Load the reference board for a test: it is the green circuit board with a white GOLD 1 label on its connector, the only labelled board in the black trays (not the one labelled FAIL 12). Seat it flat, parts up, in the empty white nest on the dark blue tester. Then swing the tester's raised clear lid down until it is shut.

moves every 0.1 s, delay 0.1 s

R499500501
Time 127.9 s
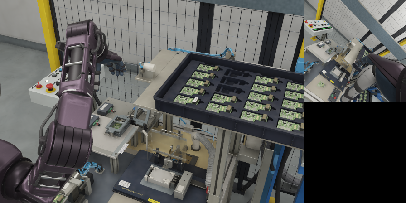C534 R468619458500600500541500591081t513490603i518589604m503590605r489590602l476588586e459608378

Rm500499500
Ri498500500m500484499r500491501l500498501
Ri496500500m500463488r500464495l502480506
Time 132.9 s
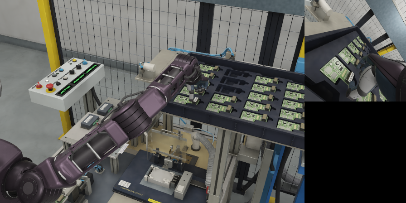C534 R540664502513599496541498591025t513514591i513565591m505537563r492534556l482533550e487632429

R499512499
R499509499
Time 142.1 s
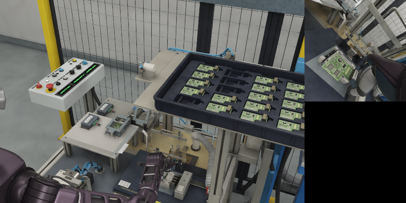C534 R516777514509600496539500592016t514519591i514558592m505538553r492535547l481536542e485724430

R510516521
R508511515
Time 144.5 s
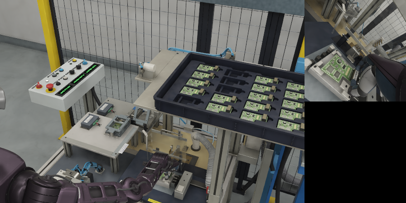C534 R520785521509600497539499592016t512519591i514558592m505538553r491536547l481536542e479723443

R499503500500500501500
hold
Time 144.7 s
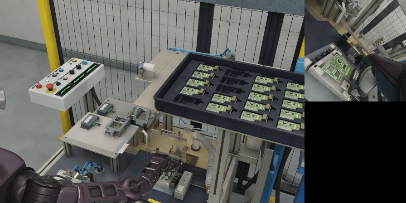C534 R520786521509600496540500592016t512519591i514558592m505538553r491536547l481536542e479723444

hold
hold
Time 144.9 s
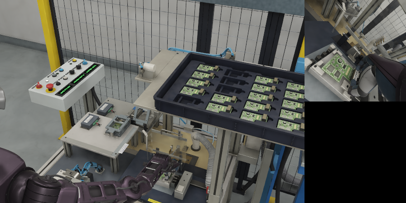C534 R520786521508600497539500592016t512519591i514558592m505538553r491536547l481536542e478723445

R499499499t502512495
R499497499
R499495499500501499500
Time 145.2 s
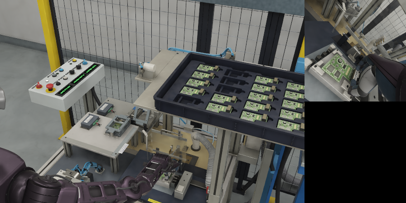C534 R520786521508600497539500592016t512519591i514558592m505538553r491536547l481536542e478723444

R498495500500502498500
R497496500500503497500
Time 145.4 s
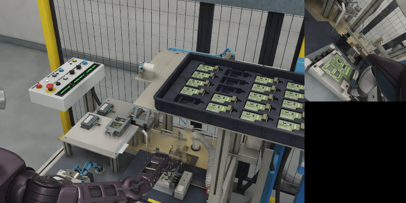C534 R520785521509600496540500592016t512519591i514558592m505538553r491536547l481536542e479723444

R498497500501504497500
R498499499501504497500
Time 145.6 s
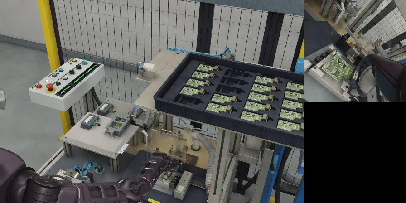C534 R520784521512599497543498590016t513519591i514558592m505538553r491536547l481536542e479724442

R498501499
R498503499500501499500
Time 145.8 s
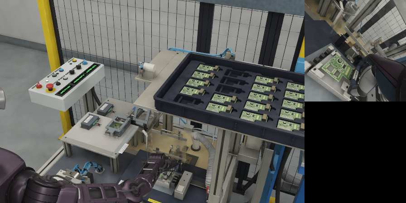C534 R520785521513599497545497589016t513519591i514558592m505538553r491536547l481536542e479725442

R499504500
R499504500
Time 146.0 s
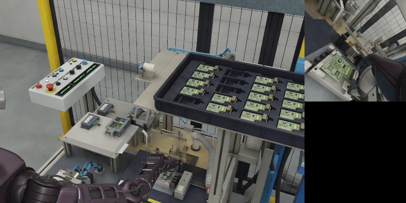C534 R519786521513599497545497589016t513519591i514558592m505538553r491536547l481536542e479725442

hold
hold
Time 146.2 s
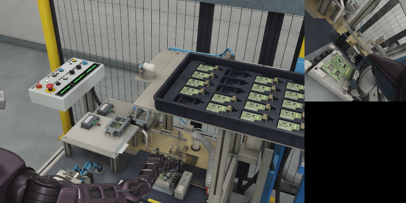C534 R520786521513599497545497589016t513519590i514558592m505538553r491536547l481536542e478725443

Rt502509496i502489495
Rt501504499i501495499
Rt500499500i500501500
Rt499497500i499503500
Rt499494501i499505500
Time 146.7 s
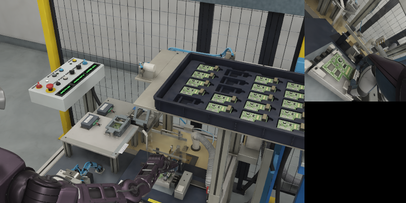C534 R520786521513599497545497589018t513518591i514560592m505538553r491536547l481536542e478725443

Rt500494500i499506499m500499504r500500501l500499501
Rt501497500i500504499m500499506r500498505l501498504
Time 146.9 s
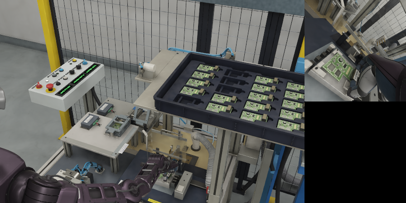C534 R520786521513599497545497589022t512515591i513562592m505538553r491536547l481536542e478725443

Rt501500499i500501499m500499506r500499504l501498506
R499498499m500500505r500498506l500499503
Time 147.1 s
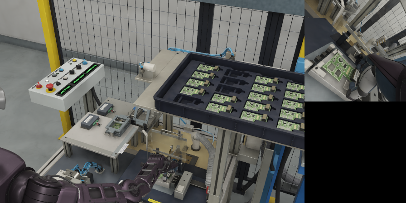C534 R519786521513599497545497589025t513513591i513565591m505537557r491535549l482534545e478725443

R498492499m500500504l500500501
R497484497501500500500r500499504l500500501
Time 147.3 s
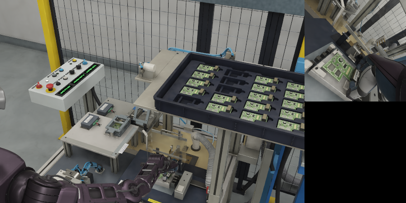C534 R519785521513599497545497589024t513514590i513564591m505537561r491534553l481533547e479725442

R494474492503499499500r500500502
R489467486506499499500
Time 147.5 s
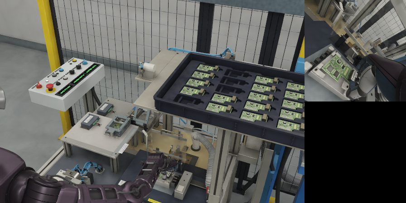C534 R519782521513599498545496589024t513514590i513564591m505537562r491534554l482533547e480725440

R483461479511498498500l500500501e522502448
R480458475515497497500r500500501l501499502
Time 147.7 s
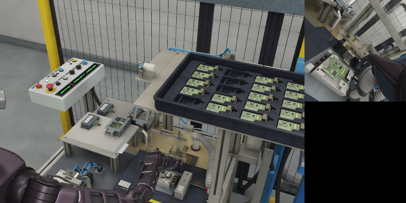C534 R516773517515599505544489589024t513514590i513564591m505537562r491534555l482533548e485726428

R481454480517496496500t500503500i500497500r501500500
R485449489517497496500t500502500i500498500
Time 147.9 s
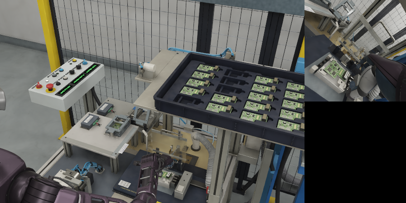C534 R512764512517597517541477588023t513515590i513564591m505537562r491534555l482533550e489726417

R490447499516498496500t500503500i500497499
R494445505516498496500t501502500i500499500
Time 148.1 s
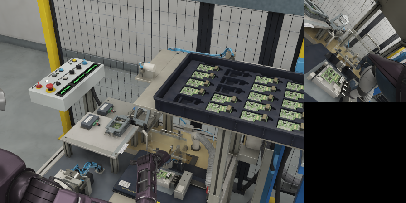C534 R511757512519595525539469587021t513516590i514562591m505537562r492534555l482532550e490725414

R497445508516498496500i500497500r499500500
R498448511515498497500i500498501
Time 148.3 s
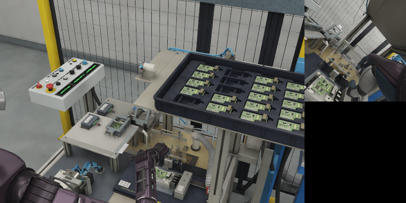C534 R510743514521590538537456582019t514518590i514561591m505537562r492534555l482532550e491723411

R502455517513499497500t500502500i500497500
R507464526511499497500
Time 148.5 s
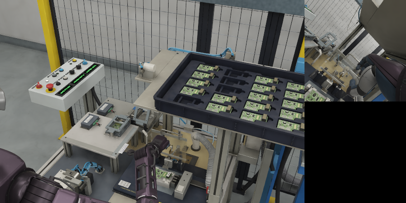C534 R510733517523586547535448578017t514518590i514559591m505537562r491534555l482532550e492722412

R512478533507499498500t500502500i501497499
R515489536t500502500i500499500
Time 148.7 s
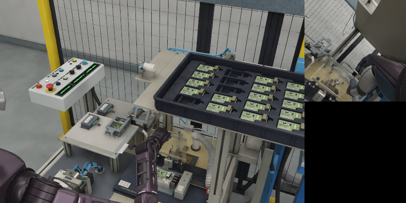C534 R512729522524583551534444576016t514519590i514558591m505537562r491534555l482532550e492722415

R514500533i500497499
R512507529t501502501i500500501
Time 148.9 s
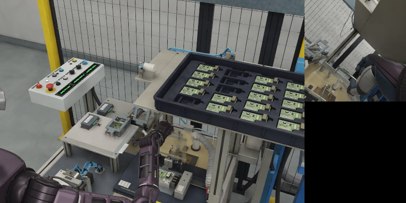C534 R515728529523582552534443575014t514520590i514557591m505537562r491534555l482532550e491721422

R509512521t500502499i500497499
R506515515t500501500i500500501
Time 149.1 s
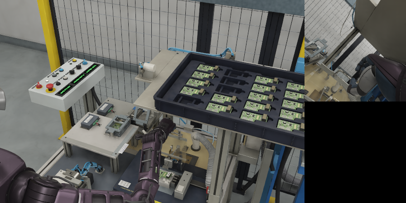C534 R517729535523582552534443575013t514521591i514557591m505537562r491534555l482532550e489720428

R504515511
R503513508
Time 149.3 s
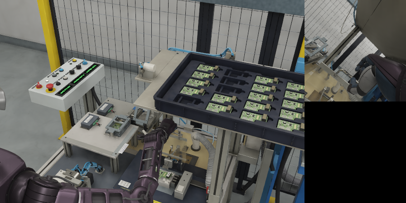C534 R518732537523582552534443575011t514522590i514556591m505537562r491534555l482532550e488720431

R501508505
hold
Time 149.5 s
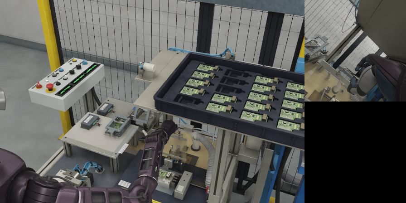C534 R519735539523582552534443575012t514522590i514556592m505537562r491534555l482532550e487721434

hold
hold
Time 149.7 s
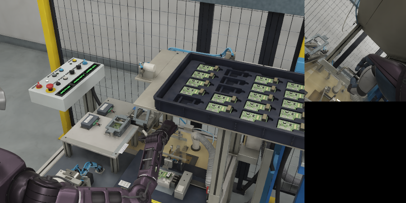C534 R519735539523582552534443575012t514522590i514556592m505537562r491534555l482532550e487721434

Rt500505500i500495500
hold
Ri501495500
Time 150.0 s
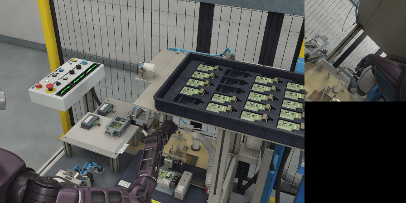C534 R519735539523582552534443575009t514524590i514554592m505537562r491534555l482532550e487721434

Ri501495500
Ri501495500
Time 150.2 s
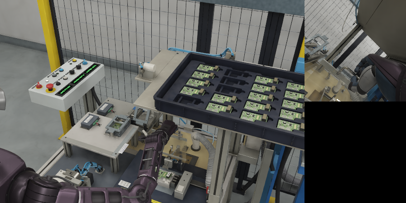C534 R519735539523582552534443575004t514527590i515551592m505537562r491534555l482532550e486721434

Rt500498500i500495500
Rt500496500i500495500
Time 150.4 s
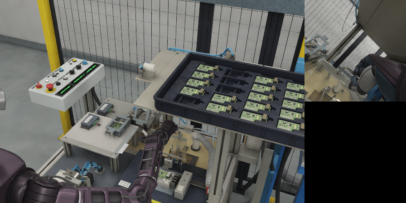C534 R519735539523582552534443575003t514527590i516548592m505537562r491534555l482532550e486721434

Ri500495499
Rt501502500i501498499
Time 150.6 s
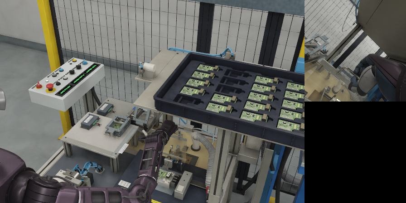C534 R519735539523582552534443575004t514525590i515546592m505537562r491534555l482532550e486721434

Rt501507498i501496497m500500499r500500499l500501499
Rt501511496i501493495m500500497r500500497l500500498
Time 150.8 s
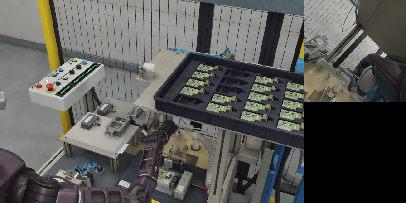C534 R519735539523582552534443575002t515527590i516546592m505537562r491534555l482533550e487721434

Rt501511495i502491494l501500498
Rm500500497l501500498
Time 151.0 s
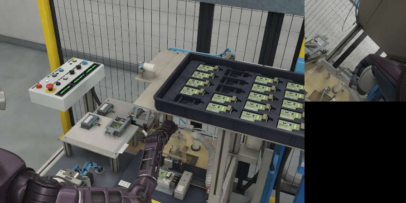C534 R519735539523582552534443575000t515530589i516544591m505537560r491534553l482533549e487721434

Rt501508497i502491495m500500497r500500498l501501498
R498499497i502490495r500500498
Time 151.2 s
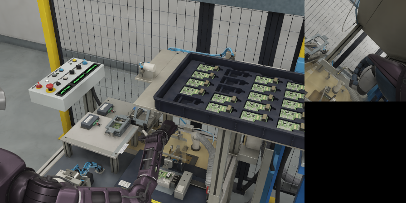C534 R519735539523582552534443575000t515531589i516544591m506537558r491534552l483533547e486721434

R495500492501500499500t501509496m500500497r500500498l500500498
R492501485i502490494r500500498l500500498
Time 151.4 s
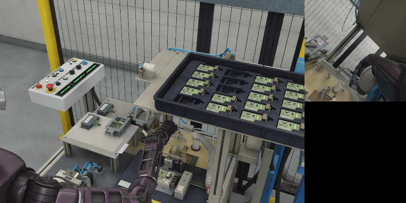C534 R519735539523582552534443575000t515531589i516544591m506537557r492534551l483533546e487721434

R489503478e503508475
R487506473501500500500m500500498r500501498l500500498e503510470
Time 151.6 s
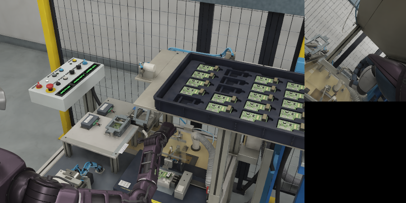C534 R518736535524582553533442574000t515531590i516544591m506537556r492534550l482533545e487723431

R484510468502500499500e501513465
R483514466502500499500
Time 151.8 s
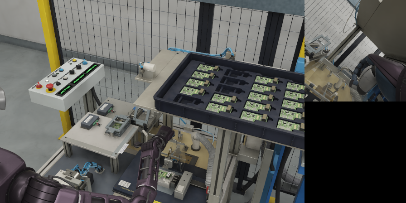C534 R515737530524581553534441574000t515530590i516544591m506537555r492534549l482533544e488724425

R483517466m500501498r500501499l500501499
R484521467501500499500
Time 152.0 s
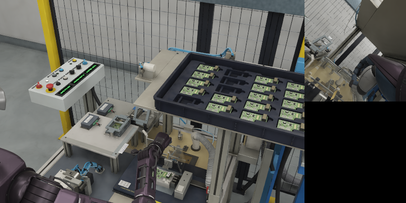C534 R511741521525580555533440573000t515530590i516544592m506537554r492535548l482533544e487729414

R484524469502500499500
R485528471
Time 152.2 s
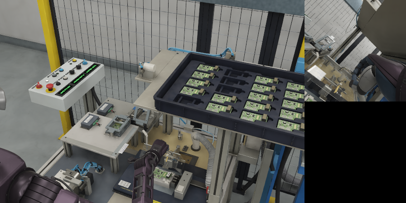C534 R509746515525579556533439572000t515530590i516544592m506538553r492535548l482534543e484733407

R486530474502500500500r500501499l500501500
R488533476501500499500
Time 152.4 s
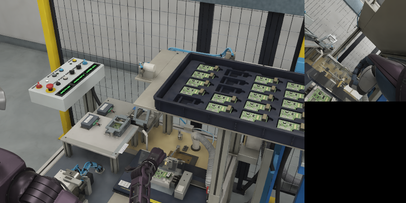C534 R506752510525578557533438571000t515530590i516544592m506538552r492535548l482534543e481736401

R489535479501500499500
R490537482501500499500
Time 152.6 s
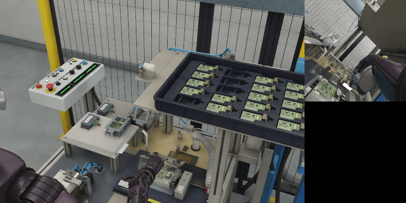C534 R505757506526578557532437571000t515530591i516544592m506538552r492536547l481535543e479738399

R492538485502500499500
R493536489
